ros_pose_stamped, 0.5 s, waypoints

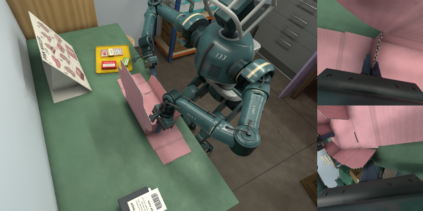R 298 -172 25, 10 72 -69, -9 -69 -72, 0. L 461 107 17, 25 -2 -97, -8 -100 0, 2. Base. Camera 767 487 823, -38 -49 -79, -84 54 7
right_pose: {position: {x: 0.2976, y: -0.1721, z: 0.0246}, orientation: {x: -0.918, y: 0.060, z: -0.029, w: 0.392}}
right_gripper: {position: 0.0000}
left_pose: {position: {x: 0.4614, y: 0.1071, z: 0.0169}, orientation: {x: 0.991, y: -0.041, z: 0.125, w: 0.006}}
left_gripper: {position: 0.0025}
base: {forward: 0.0000, left: 0.0000, turn_left: 0.000}

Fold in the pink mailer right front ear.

right_pose: {position: {x: 0.3102, y: -0.1734, z: 0.0279}, orientation: {x: -0.919, y: 0.060, z: -0.028, w: 0.388}}
left_pose: {position: {x: 0.4612, y: 0.1069, z: 0.0109}, orientation: {x: 0.992, y: -0.040, z: 0.122, w: 0.006}}
left_gripper: {position: 0.0004}
base: {forward: -0.0001, left: 0.0000, turn_left: 0.000}
